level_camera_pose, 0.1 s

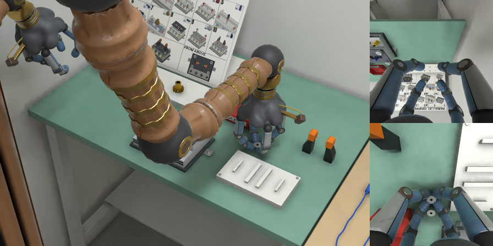R 208 1084 1148, 0 100 -1, -98 0 -20, 18, tips 0 -18 178, 19 0 177, 0 19 178, -19 0 177. L -333 881 1279, 26 88 39, -94 33 -12, 50, tips 0 35 179, 35 0 179, 0 -35 179, -34 0 179. Base. Camera 1102, 0 66 75, 100 0 0
R552771537500600499402500480018t500500500i500500500m500500500r500500500 L417720570526588539406533488050t500500500i500500500m500500500r500500500 B500500500

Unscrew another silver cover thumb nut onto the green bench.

R552771537500600500402500480003t500505497i494499497m500493496r505501497 L417720570526588539406533488049t500500499
